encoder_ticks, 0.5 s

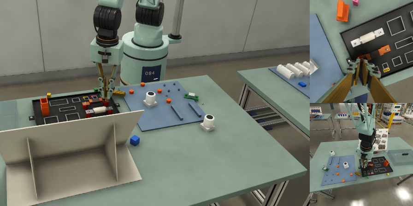R joints 38 30 118 0 32 -7, 543 -397 864, 0 0 -100, -50 -86 0, 9. Torso joints 5. Base. Camera 1671 -719 1617, -74 37 -56, 38 92 10
2477,2384,3392,2048,2417,1964,9,5,0,0,2048

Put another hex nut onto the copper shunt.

2476,2389,3395,2048,2408,2010,0,5,0,0,2048
